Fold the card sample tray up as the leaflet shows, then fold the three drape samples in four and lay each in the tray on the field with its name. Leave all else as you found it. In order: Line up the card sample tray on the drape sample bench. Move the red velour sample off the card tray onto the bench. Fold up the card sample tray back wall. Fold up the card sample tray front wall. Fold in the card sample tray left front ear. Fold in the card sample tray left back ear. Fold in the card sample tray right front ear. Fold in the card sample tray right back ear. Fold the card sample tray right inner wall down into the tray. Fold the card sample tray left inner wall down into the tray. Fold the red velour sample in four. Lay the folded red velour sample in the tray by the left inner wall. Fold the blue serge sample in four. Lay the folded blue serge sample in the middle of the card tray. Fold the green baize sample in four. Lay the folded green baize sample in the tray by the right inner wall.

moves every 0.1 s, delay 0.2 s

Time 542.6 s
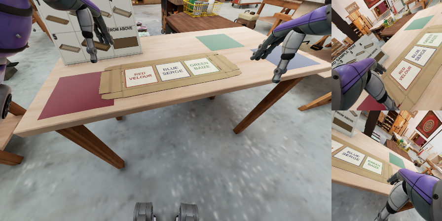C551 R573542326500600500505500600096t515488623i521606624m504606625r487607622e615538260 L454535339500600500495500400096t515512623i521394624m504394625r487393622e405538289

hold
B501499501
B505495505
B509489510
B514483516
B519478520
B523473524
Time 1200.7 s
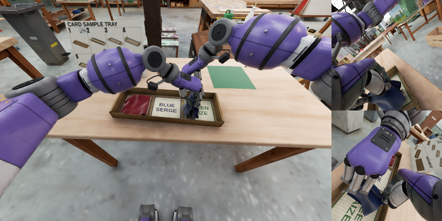C551 R530583350524597498405524518000t515536623i521547625m505546624r487547622e588528292 L527582327524597501404524512000t517454621i522441625m504441624r487443623e427549300

R478515502502499492500 L478514500501499492500e477515483
R478514502502499492500 L476514500501500492500e478516482
R479511501503499494500 L478512500500500494500
R481509500503499495500 L481510499500499495500t502480490
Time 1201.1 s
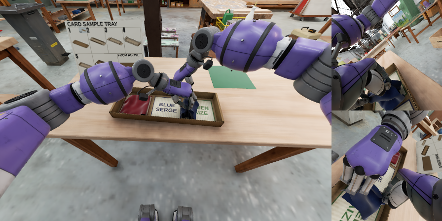C551 R524588350535594500408534518000t515536623i521547625m505546625r487547622e580528296 L521588327534594503406534511000t517454621i522441625m504441624r487443623e419555295

R481508500502499496500e480498506 L481508500501499495500
R481508501501499496500e479498506 L482507500501500496500
R481508502502498496500 L481507501501500496500i498518494
R482510502502498496500 L481508500500500496500
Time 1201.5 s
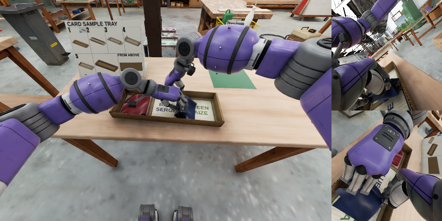C551 R516593351542591503411541518000t515537623i521547625m505546625r487547622e571528299 L513593328542591503409541511000t517454621i522440625m504441624r487442623e412560288

R483506502502499496500 L482506500500500496500i498518493m500508497r500503499
R484506502501500497500 L482505500500500497500t502478489i498519492
R485505502500500498500 L482505501
R485504502500499498500 L482505501500500498500m501508496r500503499
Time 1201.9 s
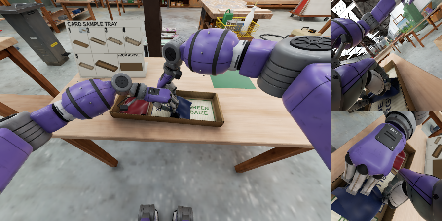C551 R507596351548588505413547517000t515537623i521547625m505546625r487547622e561529302 L505596328547588504412547511000t517455621i521441625m504442625r487443623e407564282

R485504502501499497500 L483505501500500497500
R484505502501499497500 L483505500500500497500
R483505502500500498500 L483504501
R483505503500500498500 L483504501500500498500
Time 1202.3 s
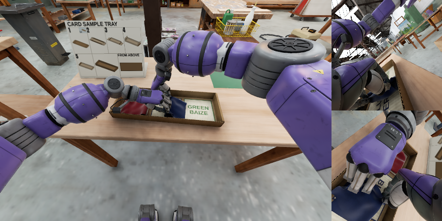C551 R502597352551586506414549517000t515537623i521547625m505546625r487547622e554530302 L499597329550587504414549511000t515454621i519441625m504442625r487443623e405565279

R484504503500500498500 L483503502500500498500e493499493
R485504502500500498500 L484503501500500498500e493498494
R491502502 L489502501
R497502501500499499500 L496501500500500499500
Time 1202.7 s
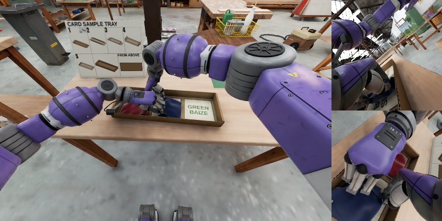C551 R494599353554584505416552516000t515537623i521547625m505546625r487547622e543532302 L491599330553585504415552511000t515454621i519441625m504442625r487444623e401565276

hold
hold
Rt504529487
Rt503524490i498486493m500495497r500503500 Lt503483491i501516494m501506497r501501499
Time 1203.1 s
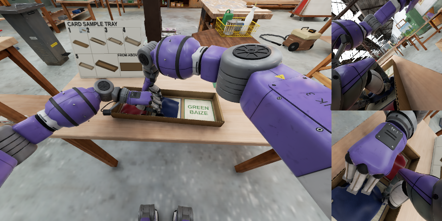C551 R492600353555584505417553516000t515537623i522547625m505546625r487547622e541532302 L490599330554584504416553511000t515454621i519441625m504442625r487444623e401565275

Rt501508497i499502499m499508500r500511501 Lt501499499i502504498m500498499r500494500
Rt500490501i500517501m499519501r500520500 Lt500518503i502492500m500490500r500486499
Rt500484501i500519501m500524502r500520500 Lt499523503i501488500m500488500r501490499
Rt500482502i500517500m500517500 Lt499522503i500487501m500490501r501491499
Rt500491501i500510500r500507499 Lt499510501i500494501r500496500
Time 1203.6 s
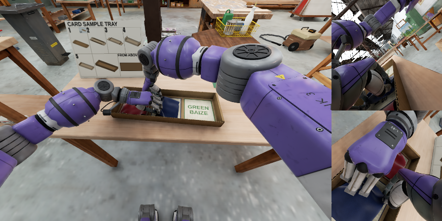C551 R493600353555584505417553516017t515530624i521562626m504564626r487565622e541532302 L490599330554584504416553511019t516468624i521435625m504433625r487432622e401565275

Rt500498500 Lt500503500i500498500m500499500
hold
hold
hold
hold
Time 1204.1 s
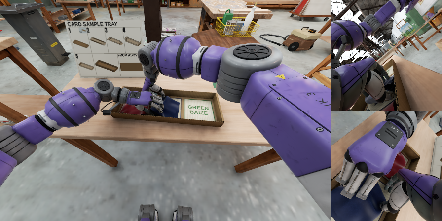C551 R492600353555584505417553516034t515522624i521572626m504572625r487572621e541532302 L490599330554584504416553511035t515478624i521428625m504429625r487429622e401565275

hold
R500499500500500501500 L500500500500500501500
R499497500e504503500 L499499500500500502500
R499497501501500502500e505505500 L499497500500500502500
R499497500501500502500e506505500 L499497500500500502500
R499493501500501503500 L498493500500500503500
R499491500499501504500 L497491498500500504500
